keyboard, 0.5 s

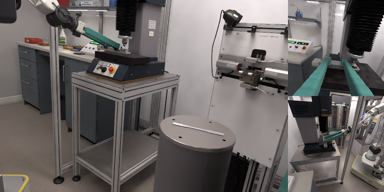R -208 108 1479, 58 35 74, 79 0 -62, 61. Camera 1151, 2 29 96, 100 -8 0

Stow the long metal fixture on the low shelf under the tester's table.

> a21 r3 s26 x16
